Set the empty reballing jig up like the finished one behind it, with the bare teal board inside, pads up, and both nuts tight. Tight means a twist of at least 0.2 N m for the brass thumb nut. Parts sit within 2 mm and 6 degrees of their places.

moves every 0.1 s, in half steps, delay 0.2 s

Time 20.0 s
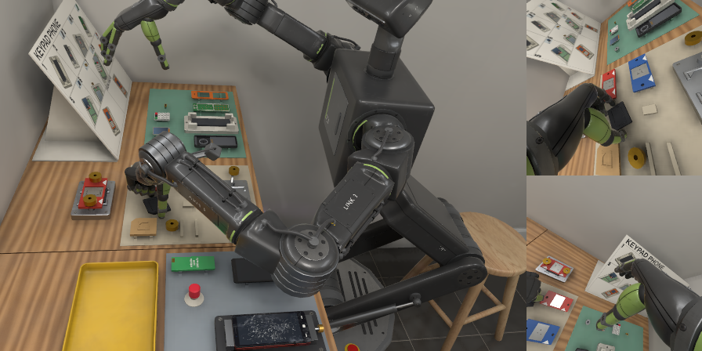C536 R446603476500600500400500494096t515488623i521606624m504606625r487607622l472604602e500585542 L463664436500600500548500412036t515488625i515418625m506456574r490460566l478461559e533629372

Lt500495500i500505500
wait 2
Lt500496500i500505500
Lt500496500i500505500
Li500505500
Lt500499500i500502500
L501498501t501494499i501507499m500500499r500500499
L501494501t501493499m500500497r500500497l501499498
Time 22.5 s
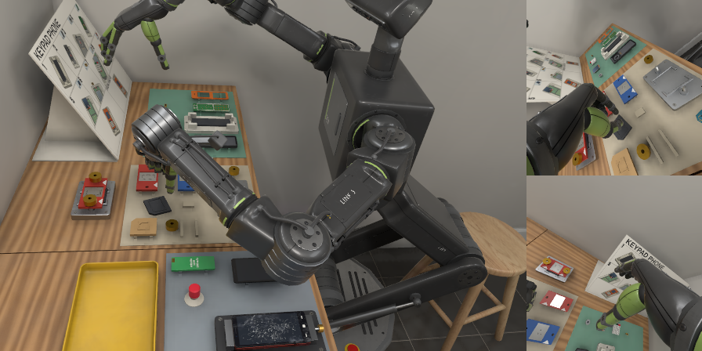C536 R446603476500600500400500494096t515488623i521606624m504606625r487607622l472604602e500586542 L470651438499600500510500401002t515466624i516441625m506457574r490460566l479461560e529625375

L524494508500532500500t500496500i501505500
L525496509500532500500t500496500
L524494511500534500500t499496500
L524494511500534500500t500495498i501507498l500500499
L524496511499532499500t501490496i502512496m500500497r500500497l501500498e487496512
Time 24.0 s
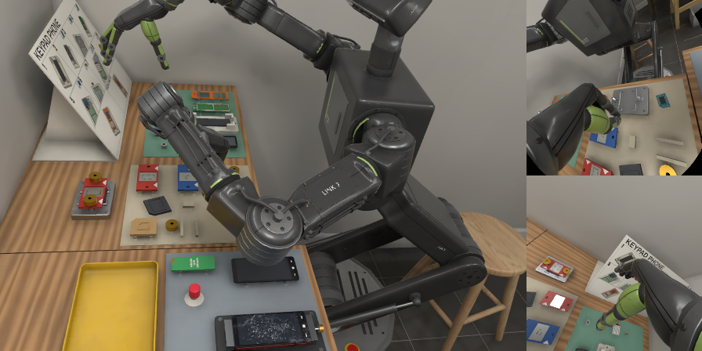C536 R446603476500600500400500494096t515488623i521606624m504606625r487607622l472604602e500586542 L491650445500600500422500437000t514459624i517450625m506456567r491460559l479461554e519625384

L538506514500534500500m500499498r499499499l500499499
L532506511499532499500m500499499r499499499l500499499e491490508
L527504511500532500500m500499499r500498499e493478510
L521510508500530500500l500499500e493478510
L517518506500524500500l500499500e494484508
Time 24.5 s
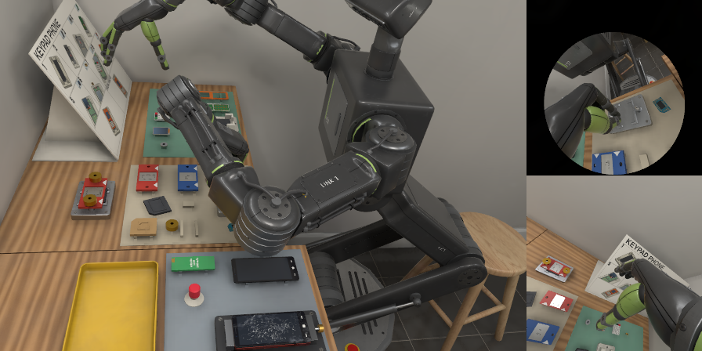C536 R446604476500600500400500494096t515488623i521606624m504606625r487607622l472604602e500586542 L499651447500600500408500461000t514459624i517450625m506456563r490459557l479460552e517621385

L510524505500516500500
L507524502500510500500
L504520499e500504500
L501508501500502500500
L501498501
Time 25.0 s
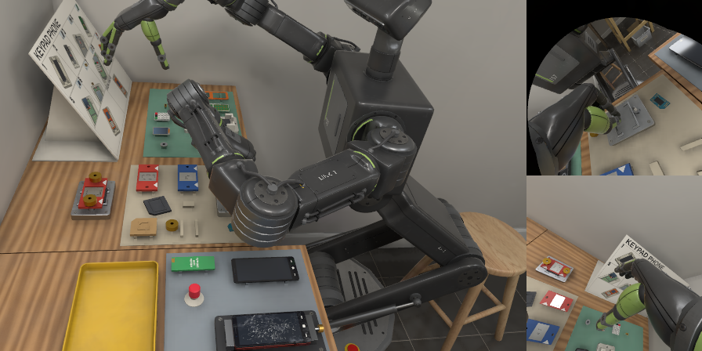C536 R446603476500600500400500494096t515488623i521606624m504606625r487607622l472604602e500586542 L504657448500600500401500483000t514459624i517450625m506455563r490457556l478458551e516619386

hold
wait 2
Ri501500500r500492501l500499501
Ri502500500m501500500r500462496l502480507
Rm502500500r502437471l505448498
Ri502500500r502446450l507437471
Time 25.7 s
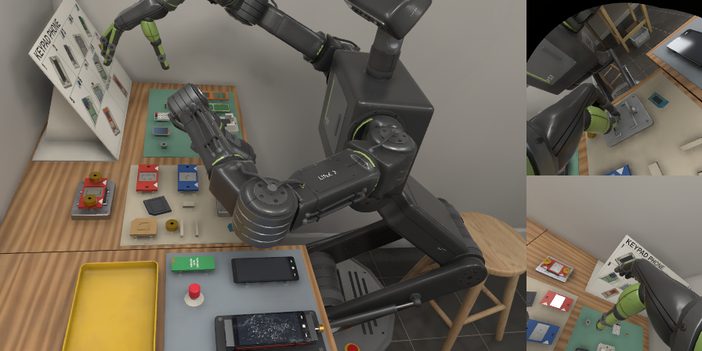C536 R446603476500600500400500494096t515488623i521606624m504606625r487605622l472604602e500586542 L504658448500600500401500484000t514459624i517450625m506455563r490457556l478458551e516619386

Rr502472451l505457452
Rr501495472l502486460
Rl500500482
Rr500501497
Rr500500498l501500498 L501490501500498500500t502489496i502512496m500500501r500500501
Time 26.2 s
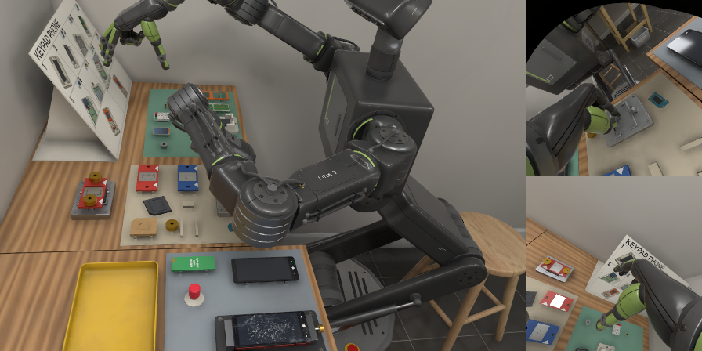C536 R446603476500600500400500494096t515488623i524605624m506606625r490540570l478538565e500586542 L504658448500600500401500484000t514459624i517450625m506455563r490457556l478458551e516619386

L499474501500492500500t502495498i501505498m500501505r500502503l500501501
L497462500499486501500t501504500i499494500m500503508r500501505l500501504
L496460496499480501500t501507500i499491500m500501507r500502506l501502505
L496466493500474500500t501508500i499490500m500500506
L493476487500468500500m500500502r500500502
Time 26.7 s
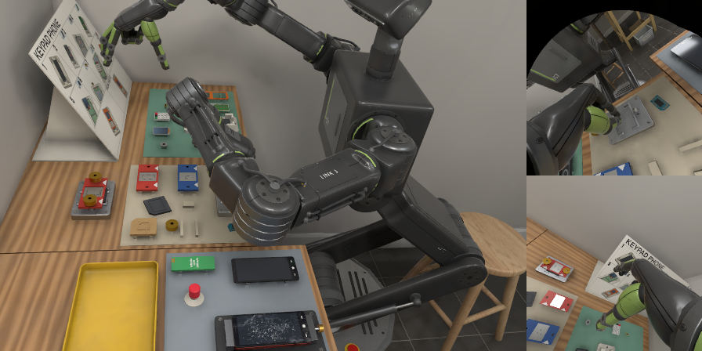C536 R446603476500600500400500494096t515488623i524605624m506606625r490540566l479539560e500586542 L503654448500600500402500479000t515460624i517448625m506456567r490459559l478459552e517617386

L491484484500466500500t500505500i499495500m500500502r500500502l500500502
L488486481500464500500m500500502r500500502
L486488480500464500500t499503500i499497500l500500502e528494474
L485490476500464500500t500502500r500500502l500500502
R503502500t500501500i500499500m500499500 L482490473500466500500t500503500i500497500
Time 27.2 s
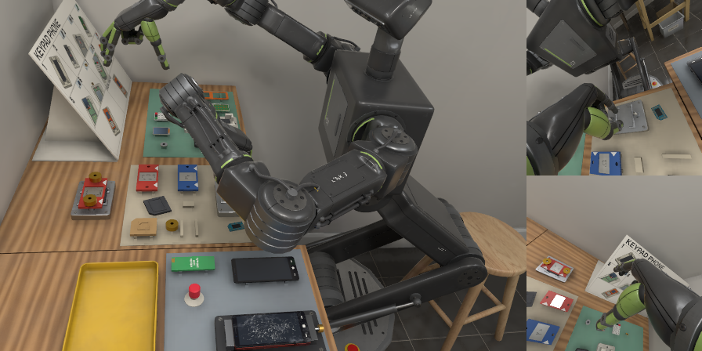C536 R446603476500600500400500494096t515488623i524605624m506606625r490540566l479539560e500586542 L501648444500600500411500454006t515468624i516438625m507457573r490459563l479460557e522615380

R509508495500498500500 L482492470500466500500
R513514488t500504501i500495501m500498500 L482490470499466501500t500503500i500496500l500501501
R518522481499496501500t500503501i500498501m500497500 L482492473499466501500
R519532476499494501500t500505501i500496501m500495500 L482494473500464500500t500503500i500497500
R518538475500494500500i500498500m501500500 L482496473500464500500
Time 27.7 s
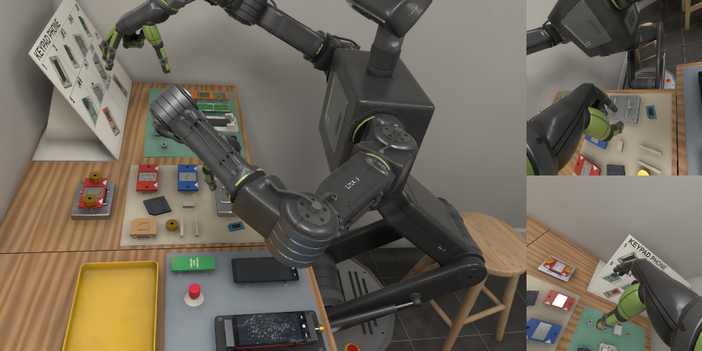C536 R447606474500600500400500494096t515489623i524603625m506605625r490540566l479539560e499586542 L495645436500600500434500425012t515472624i515434625m507456574r490459566l478461559e530614374

R516540474t500514503i500493502m500495501r500500499l500500499 L482498473500466500500t500503500i500497500e530496482
R515540472500496500500t500503500i500497500m500495500r501500500l500501500 L482498475500466500500
R515542472500494500500t500503500i500497500m500495500r500500501 L482496475500466503500t500503500i499497500
R512542472i500500499m500496500r500500501 L482494475500466503500
R509546475500496500500t500501499i500499499m500495500 L485496476500466500500t500504500i500497500
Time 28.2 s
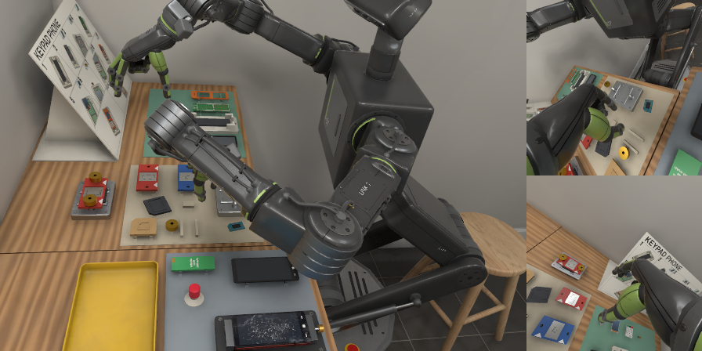C536 R452616467500600500401500489082t515500626i524597627m506599626r490540565l479539559e497592540 L490645428501600500462500407018t515476624i515430625m507456574r490459566l478461560e538614369

R509546478500494500500t500502500i500497500l500499500 L484498477500464500500
R509546483t500503500m500496500 L484498477500466500500t500504500i500497500
R506548489499496501500t500503500i500496500m500497500 L485498478499466501500
R504548493t500503500m500496500 L484500480499464501500t500503500i500497500
R502548496t500503500i500497500 L481502480500464500500
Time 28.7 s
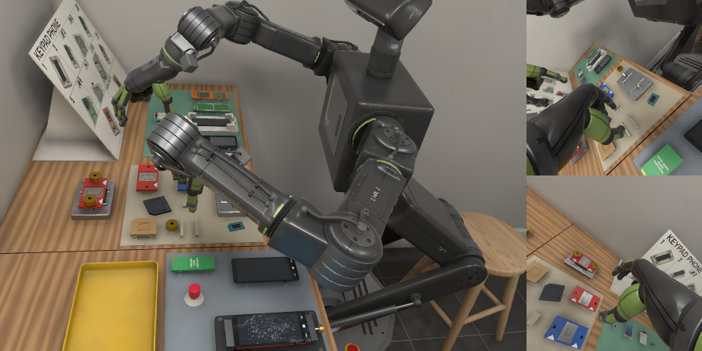C536 R454628460500600501401500485078t515500625i524594626m506593625r490540566l479539560e496598537 L485645421500600500491500400023t515480624i515427625m507456574r490459566l478461560e544615366

R500548497t500503500i500496500m500497500 L481504477500466500500t500503500i500497500
R501552499t500509500i500496500m500495499r500500498l501500499 L481504477499466501500
R500550500t501521499i499490500m500490499r500500497l501500497 L482502478499466501500t501503500i500497500e519496493
R501548501t500505500i500498500m500497500r500500499l500501500 L484502480500468500500
R501540501t500512498i500492499m500494499r500501498l500501498 L488502484501474501500i500498500
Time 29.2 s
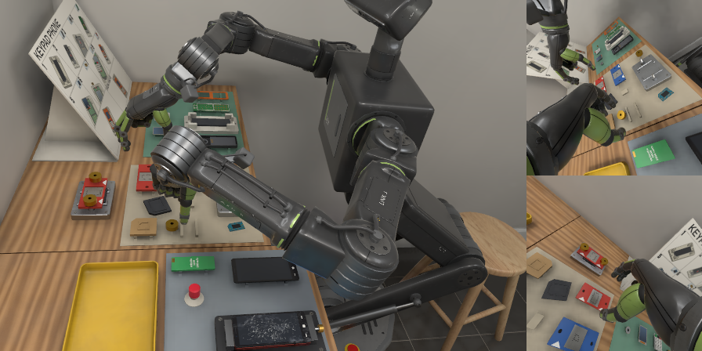C536 R454643458499600500401499483066t515506625i524588626m506587625r490540566l479539560e494605538 L479646414500600500528500404030t514484624i515423625m507456574r490459566l478461560e550616363

R501528501t499490500i501503500m500504501r500500502l500500502 L492504488500482500500
R501516501 L495502494499488501500i500499500
hold
Rm500502500
L501496501
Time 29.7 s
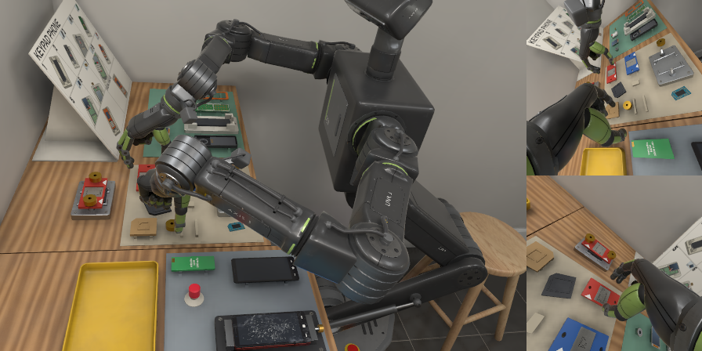C536 R454653458499600500401499483056t515513624i524584626m506584625r490540566l479539559e493610538 L476647410500600500548500412033t515486624i515420625m507456574r490459566l478461560e553616362

hold
hold
hold
R503496503
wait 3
R501500501m500499500
R501506501i500501500
R503514503t501506500i499498500m500497500r500500499l500500499
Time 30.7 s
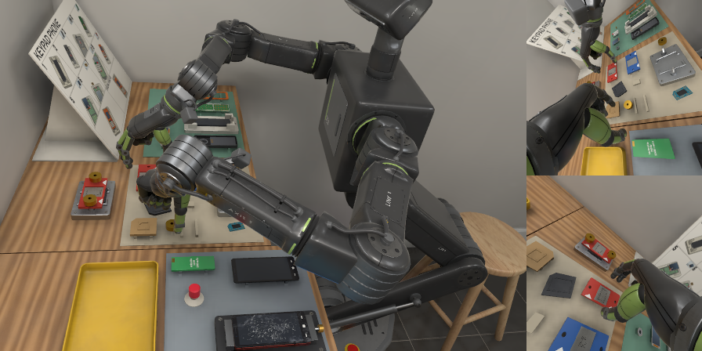C536 R454653458499600500401499483062t515509625i524586626m506586626r490540566l479539560e493609538 L476647409500600500548500412033t515486624i515420625m507456574r490459566l478461560e553616362

R503520503t500502500i500497500m500498500r499500500l501500500
R503522503t500506500i500498500m500497500r500500499l500500499
R503522503t500499500i500498500m500499500r500500501l500500501e497520497
R501520501t500505499m500497499r500500499l500500499
R503518503t500499500i500501500m500499500r500500501l500500501
